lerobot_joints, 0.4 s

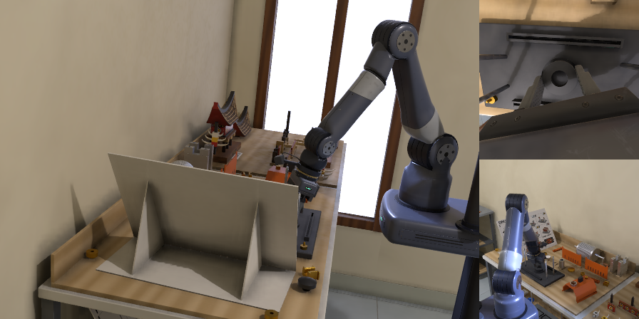R joints -34 38 104 -11 22 23, 439 234 56, 27 10 -96, 34 -94 0, 57. Torso joints 473. Base. Camera 321 1685 634, 18 -94 -28, -97 -21 9
{"j1.pos": -33.5, "j2.pos": 37.8, "j3.pos": 104.5, "j4.pos": -10.6, "j5.pos": 21.6, "j6.pos": 23.0, "grip.pos": 52, "t1.pos": 472.8, "forward.pos": 0.0, "left.pos": 0.0, "turn_left.pos": 0.0}

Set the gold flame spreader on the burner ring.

{"j1.pos": -33.6, "j2.pos": 36.8, "j3.pos": 104.7, "j4.pos": -10.4, "j5.pos": 22.4, "j6.pos": 22.8, "grip.pos": 60, "t1.pos": 473.0, "forward.pos": 0.0, "left.pos": 0.2, "turn_left.pos": 0.0}
